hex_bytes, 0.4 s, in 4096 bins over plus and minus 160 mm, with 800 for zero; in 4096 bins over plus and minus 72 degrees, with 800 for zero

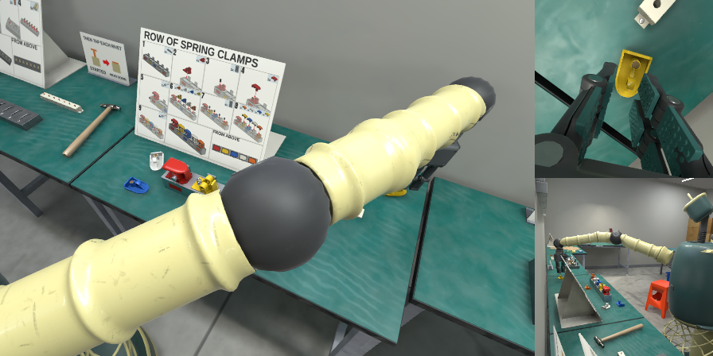R 352 571 476, -11 99 1, 1 -1 100, 25. Base. Camera 637, 1 77 64, 100 -1 0

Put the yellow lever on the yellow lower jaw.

7668448778068337EDC6E800800800
